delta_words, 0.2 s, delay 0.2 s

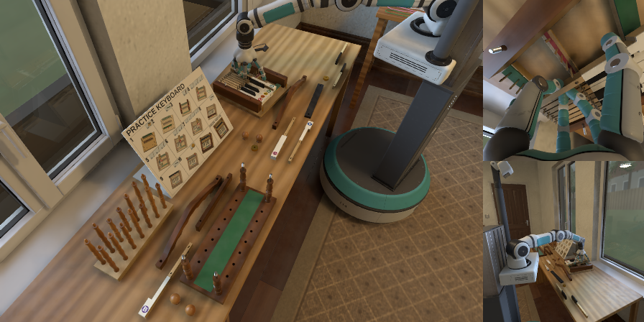R 19 941 1294, 1 100 0, -59 0 -81, 7, tips 0 -13 146, 89 -29 145, 7 9 147, -6 8 147, -89 -29 145. Base. Camera 1017, 0 77 63, 100 0 0

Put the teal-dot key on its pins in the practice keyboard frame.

R down 1 tipaway 0 open 6t500498499i500500500m502502499r498503500l499500499 B500500500
